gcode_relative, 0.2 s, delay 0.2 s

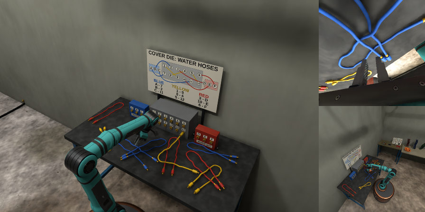R 420 -71 84, -19 43 -88, -91 -41 -1, 20. Base. Camera -718 -495 1220, 80 19 -57, 22 -97 0

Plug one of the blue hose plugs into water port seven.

G91 G1 X-7.0 Y10.2 Z-10.0 A-0.6 B-0.4 C6.4 S19.5
